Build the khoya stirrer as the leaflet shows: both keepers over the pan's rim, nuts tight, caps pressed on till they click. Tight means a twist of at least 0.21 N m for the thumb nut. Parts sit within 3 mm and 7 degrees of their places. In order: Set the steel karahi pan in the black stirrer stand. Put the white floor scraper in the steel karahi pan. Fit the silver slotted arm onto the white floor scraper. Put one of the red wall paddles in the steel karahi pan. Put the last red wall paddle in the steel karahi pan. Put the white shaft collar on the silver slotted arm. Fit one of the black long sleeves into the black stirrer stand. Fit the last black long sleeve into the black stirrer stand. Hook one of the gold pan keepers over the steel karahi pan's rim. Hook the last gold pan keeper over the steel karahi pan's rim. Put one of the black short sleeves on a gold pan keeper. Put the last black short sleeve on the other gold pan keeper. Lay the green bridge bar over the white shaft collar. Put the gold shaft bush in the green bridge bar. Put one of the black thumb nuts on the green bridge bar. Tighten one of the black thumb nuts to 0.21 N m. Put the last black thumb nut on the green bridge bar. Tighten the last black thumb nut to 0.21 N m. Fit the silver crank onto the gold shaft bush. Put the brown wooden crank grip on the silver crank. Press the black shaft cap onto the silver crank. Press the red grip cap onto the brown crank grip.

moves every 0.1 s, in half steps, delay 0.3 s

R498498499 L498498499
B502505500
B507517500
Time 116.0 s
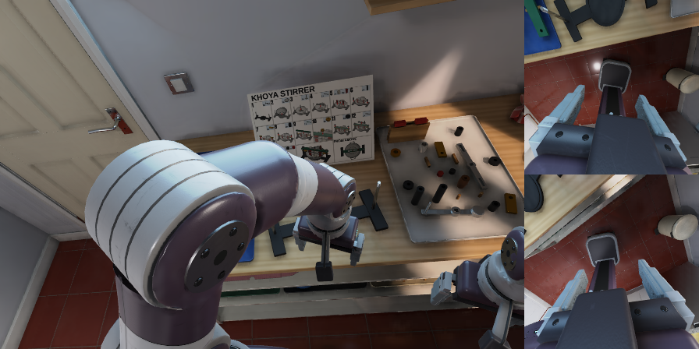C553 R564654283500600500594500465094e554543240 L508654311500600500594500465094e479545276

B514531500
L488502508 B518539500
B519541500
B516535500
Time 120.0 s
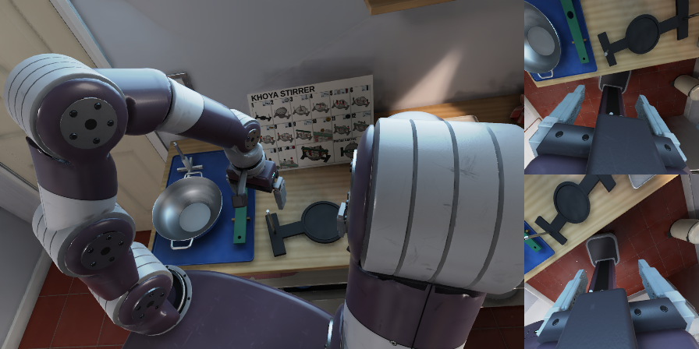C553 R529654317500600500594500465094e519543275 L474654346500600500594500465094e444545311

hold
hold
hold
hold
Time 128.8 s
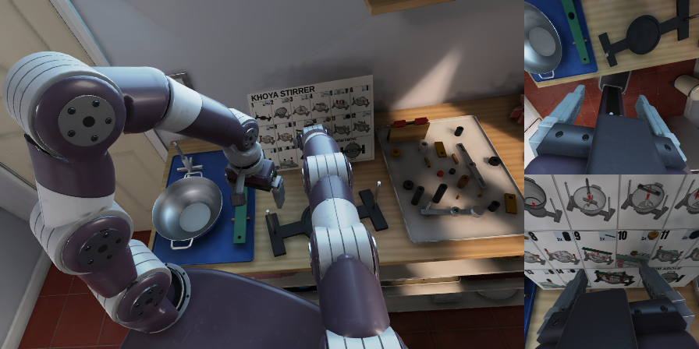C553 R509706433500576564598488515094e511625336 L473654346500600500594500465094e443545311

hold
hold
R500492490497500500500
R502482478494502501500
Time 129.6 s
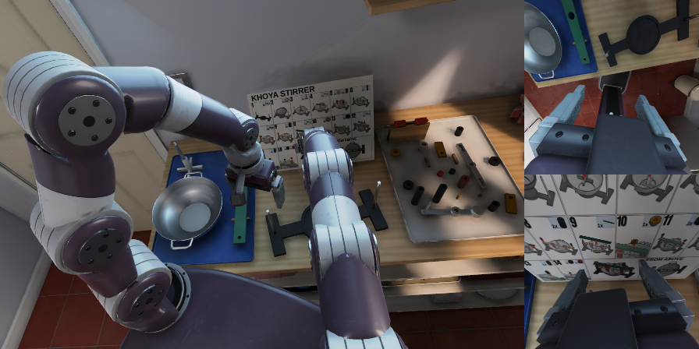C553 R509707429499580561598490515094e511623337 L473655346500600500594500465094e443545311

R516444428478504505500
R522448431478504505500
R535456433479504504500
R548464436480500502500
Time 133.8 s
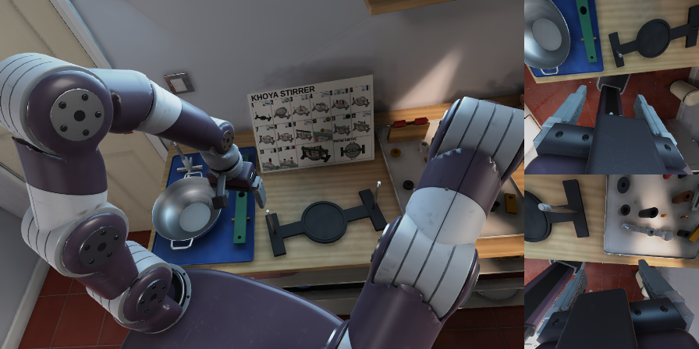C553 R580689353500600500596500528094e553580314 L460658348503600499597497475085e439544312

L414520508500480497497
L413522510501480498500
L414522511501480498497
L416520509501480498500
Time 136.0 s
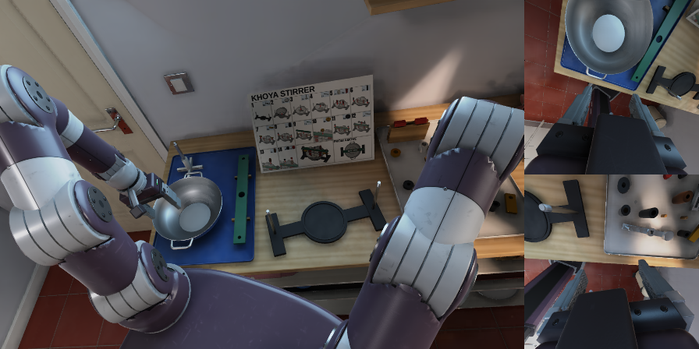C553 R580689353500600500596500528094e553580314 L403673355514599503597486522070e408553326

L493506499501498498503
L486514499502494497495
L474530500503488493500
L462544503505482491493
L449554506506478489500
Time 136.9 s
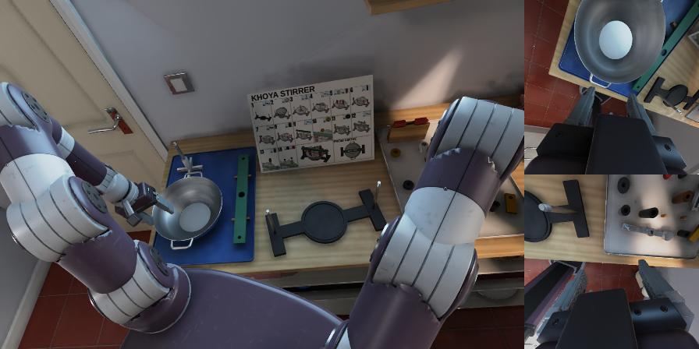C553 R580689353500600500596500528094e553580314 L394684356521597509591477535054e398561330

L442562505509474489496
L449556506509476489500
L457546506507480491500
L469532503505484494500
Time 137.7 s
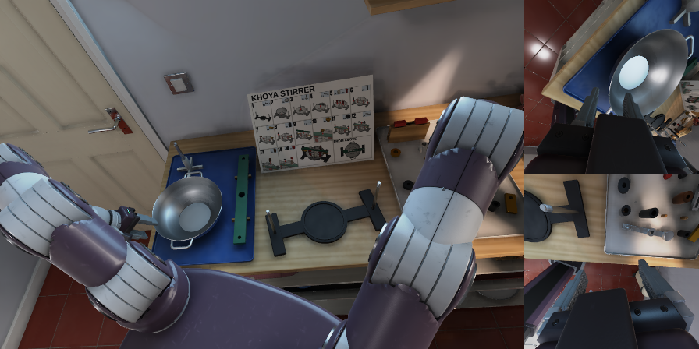C553 R579689353500600500596500528094e553580314 L373708359532591527569458559045e373589330

hold
hold
L500498497500500500503
L500498497500500500503
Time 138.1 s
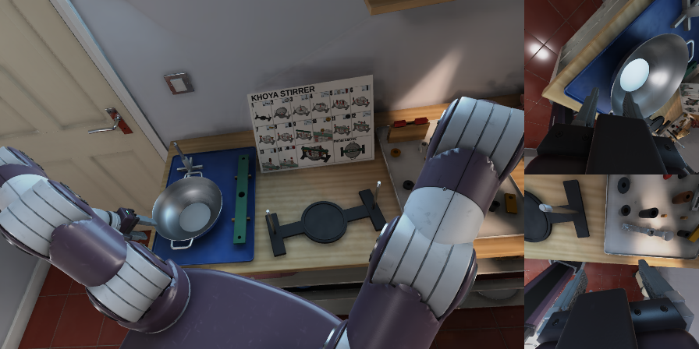C553 R580689353500600500596500528094e553580314 L372708359532591528569458559045e372591329

L501498498500500500496
hold
hold
hold
L504504498498500503500
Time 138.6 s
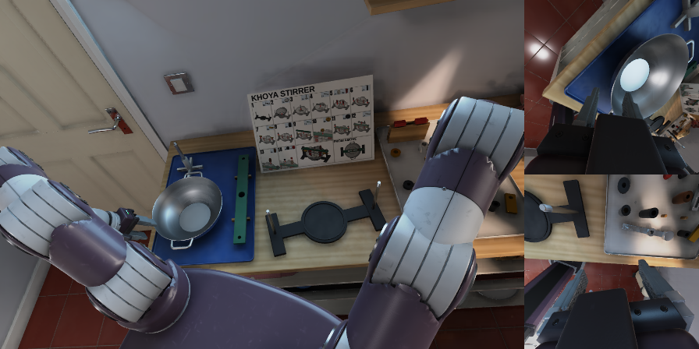C553 R580689353500600500596500528094e553580314 L372708359532591528568458559044e372591329

L506510499495500506493
L510518503494500508500
L511526506493500509493
L512530507493500509500
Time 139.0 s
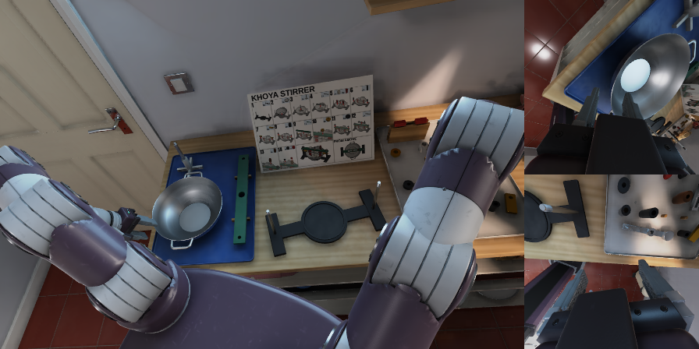C553 R580689353500600500596500528094e553580314 L373709360530592527569460560037e372591330

L511530506494500508496
L510526503496500505500
L509522502
L504514501
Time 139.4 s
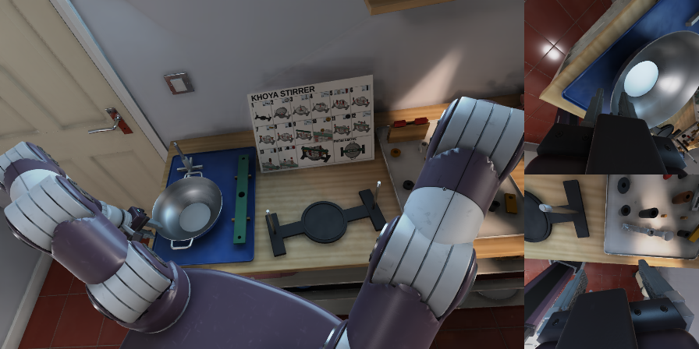C553 R580689353500600500596500528094e553580314 L375715361525594521571467562026e375594334

L503508500
hold
L501498498500500500503
hold
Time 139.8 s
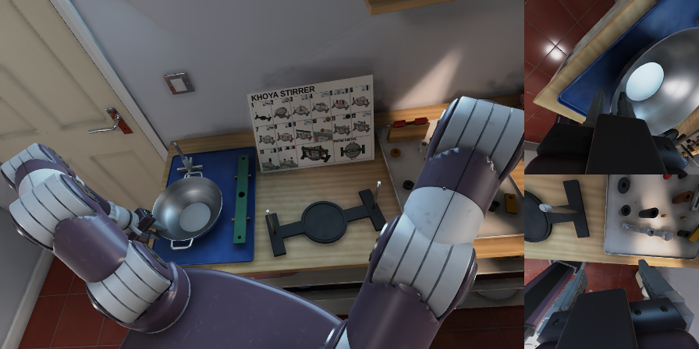C553 R580689353500600500596500528094e553580314 L376720362524595520572469562026e376598337

L500498497500500500495
hold
hold
hold
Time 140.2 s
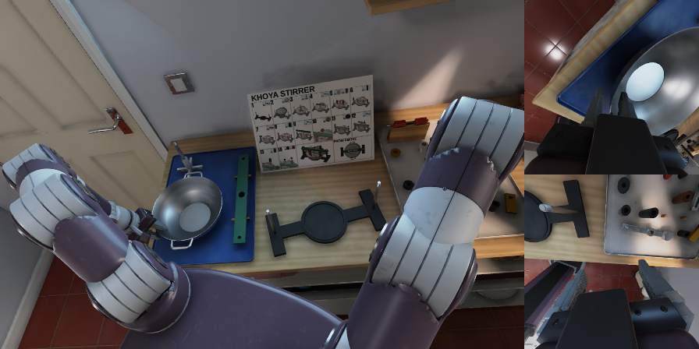C553 R580689353500600500596500528094e553580314 L376720362524595520572469562029e376599337

L501498498500500500476
hold
hold
hold
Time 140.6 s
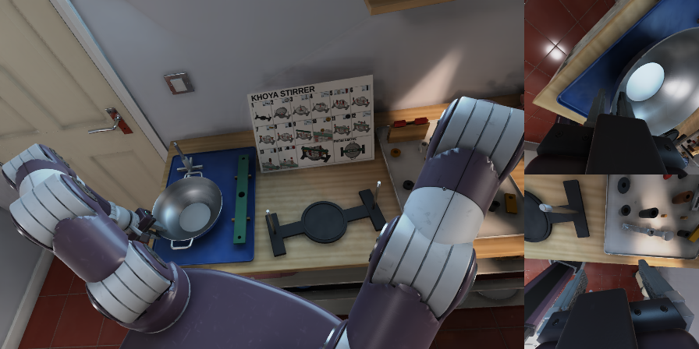C553 R580689353500600500596500528094e553580314 L376720362524595520572469562011e376599337

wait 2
L501498498
L500494497
L500490497
L501486498502500497500
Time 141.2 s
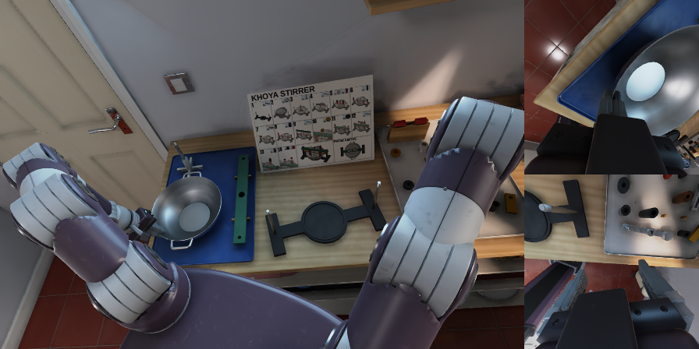C553 R580689353500600500596500528094e553580314 L376720362523595519572470562005e376598337

L502480497
L501478498
L501478498
L501482498
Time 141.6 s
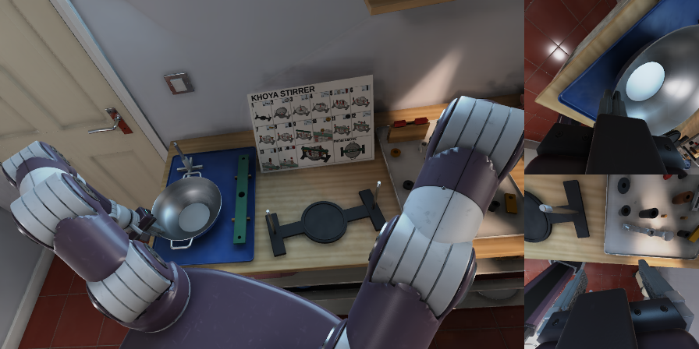C553 R579689353500600500596500528094e553580314 L376719362522596519573471563006e377597338

L501480498
hold
L501488498
hold
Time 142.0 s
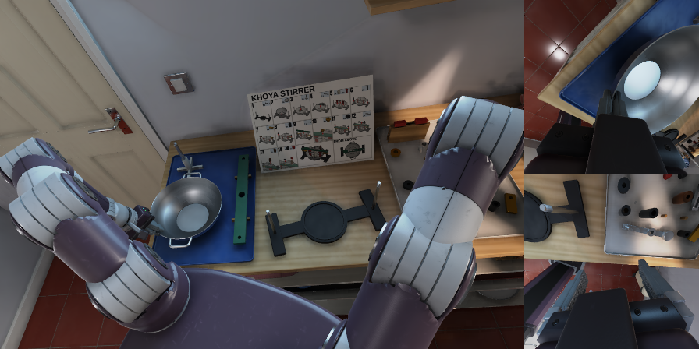C553 R579689353500600500596500528094e553580314 L376717362522596518572471563007e377594337

L501492498505500497500
L501494498507500495500
Le492498501
hold
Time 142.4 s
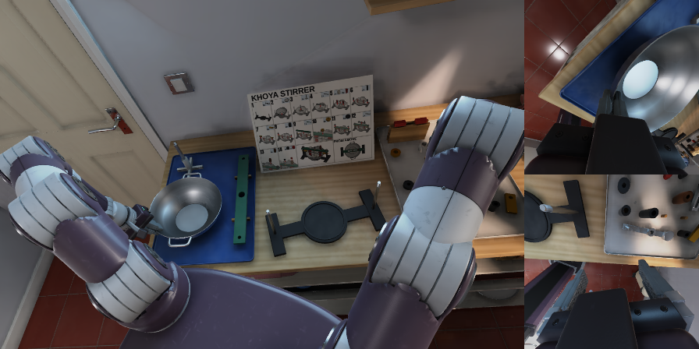C553 R579689353500600500596500528094e553580314 L376715362522596518572471563008e377593337

L502492497504498495500
hold
R501498496
R497492495500502500500 L501494498
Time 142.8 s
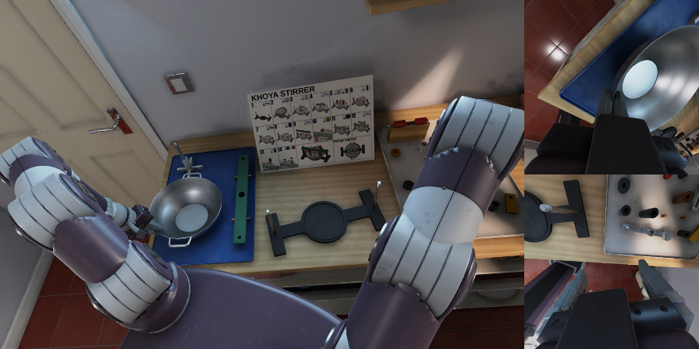C553 R579689353500600500596500528094e553580314 L376715362523595520572470562008e377593337

R485482493500504500497 L500496497
R469472491500508500500 L501502498
R455466489502512501497 L501504498
R438466488500514503500 L501506498
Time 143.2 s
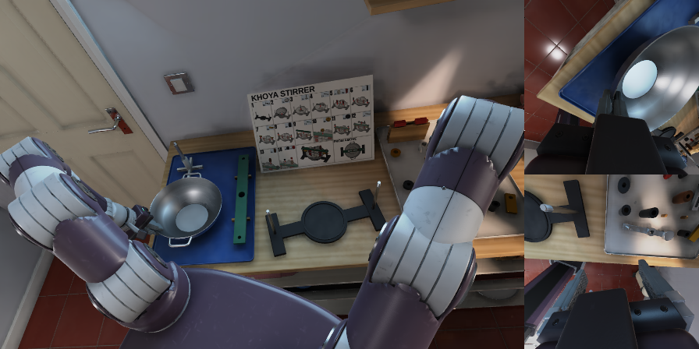C553 R579689353500600500596500527094e553580314 L376715362523595520572469563008e376593337

R424472486499514504497 L501508498
R416484489501514506500 L502508497
R413494494501516506497 L502506497
R411500496499516507500 L502502497
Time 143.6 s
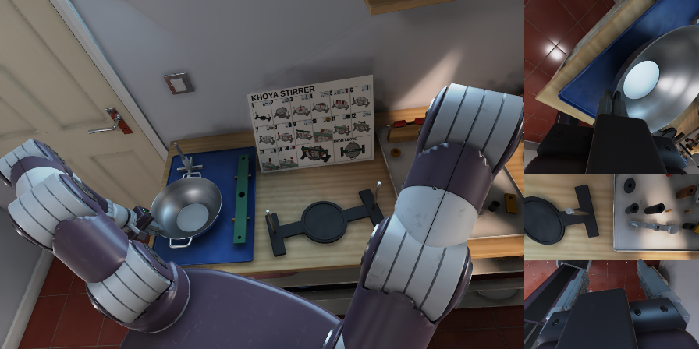C553 R569682351500600500598500519088e547572312 L376717362523595520572469563007e376595337

R408500496499516507500 L503498500
R407498498501516508500
R404498498501514508495
R406498499499514507500
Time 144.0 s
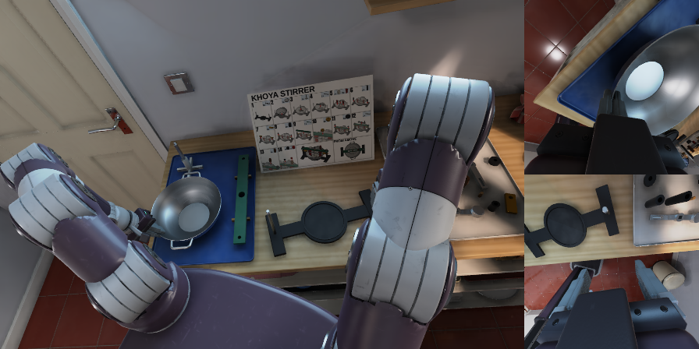C553 R551681350497600501600503508082e537567312 L376720362523595520572469563006e376598337

R408498500501516506497
R409498499502516507500
R407498495501514508497
R404498495501514508500
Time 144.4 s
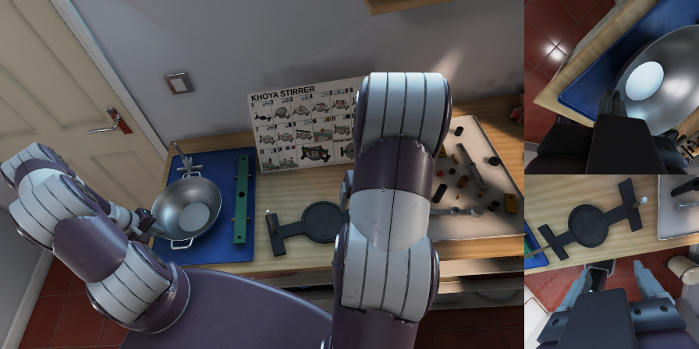C553 R531680350493600501600507497077e526564313 L376720362523595520572469563006e376598337

R406498496501516508497
R406500496501516508500
R408500496501514508497
R407500498502514507500
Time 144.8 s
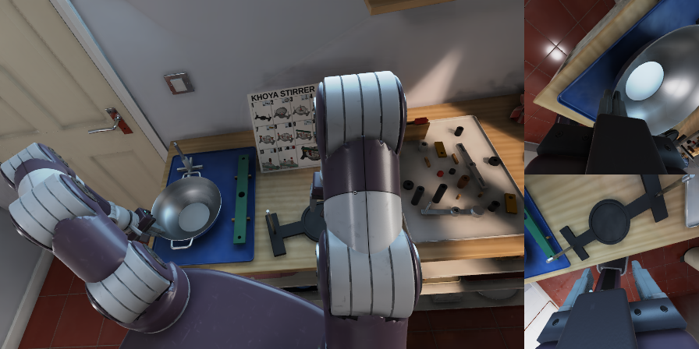C553 R511680350490599503598510486071e516563313 L376720362523595520572469563006e376598337

R406498499502516507500
R406496499499516507500
R409496499501514508495
R408500500501514508500
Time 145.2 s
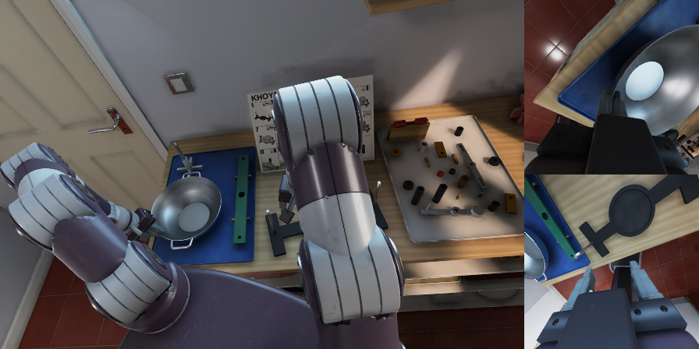C553 R491681350486599505596515475065e504563312 L376720362523595520572469563006e376598337

R407506505503514510496
R407512510503514510500
R409518514505514509497
R411526516505514509500
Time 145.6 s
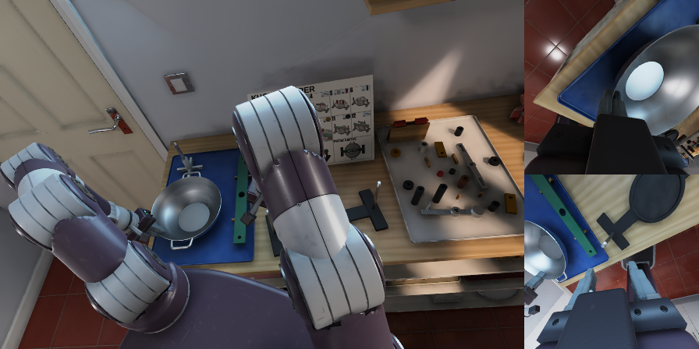C553 R471681350483598507591518464060e494565311 L376720362523595520572469563006e376598337

R414530518506514512497
R415530519506512512500
R417528521507512511497
R428532519505510509500
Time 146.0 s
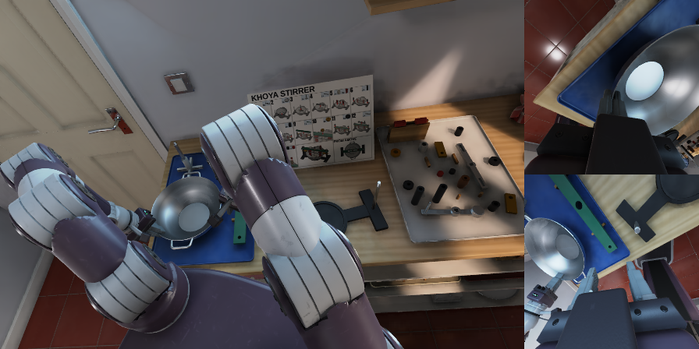C553 R452685353479597512586524455053e483571312 L376720362523595520572469563006e376598337

R441538517504508508500
R458542518503504505500
R469544516503502502497
R476542514
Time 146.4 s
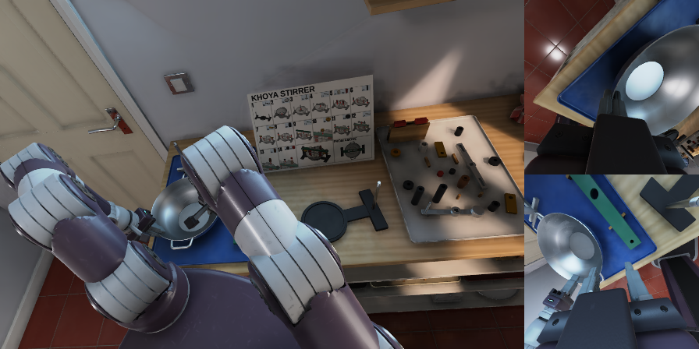C553 R435692357474595517580531449047e473581314 L376720362523595520572469562006e376598337

R481536511
R488526506
R493516502
hold
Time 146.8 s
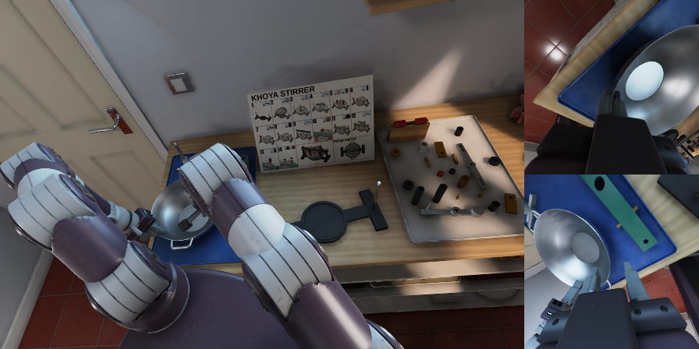C553 R427702361473594518578533447044e469592317 L376720362523595520572469562006e376598337

R501500498502500501500
R501498498
hold
hold
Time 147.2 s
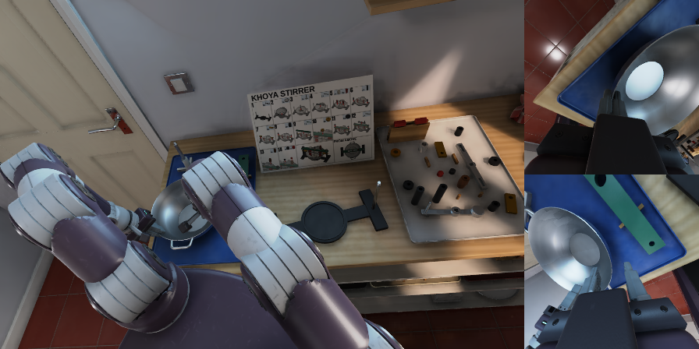C553 R425706362472594519578533447044e467596317 L376720362523595520572469562006e376598337

hold
R504498495
R507498495
hold
hold
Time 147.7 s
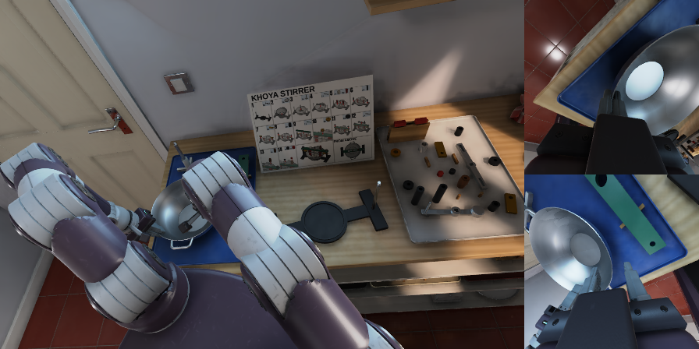C553 R425706362472594519578534447044e467596317 L376720362523595520572469562006e376598337

hold
R500504497500500500503
R497508500500500500495 L502496497
R495516503
R492522504502500501494 L502494497
